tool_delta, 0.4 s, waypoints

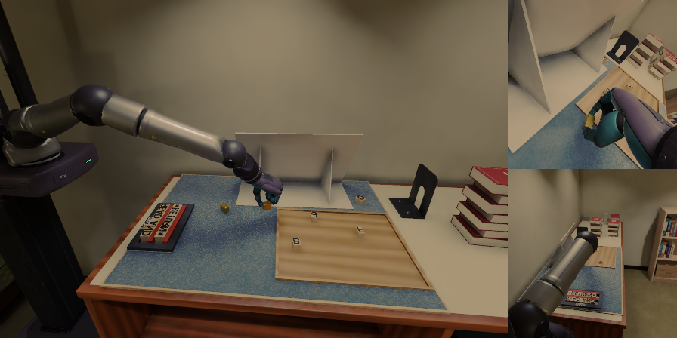R 41 470 707, -4 99 16, 98 0 21, 13, tips 15 26 124, 15 65 125, 7 44 65, -10 41 57, -21 41 53. Base. Camera 544, 0 44 90, 100 1 0

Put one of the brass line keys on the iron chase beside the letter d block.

R490407485514500422487t501516496i502486496m500501498r499501499l500501498 B500500500
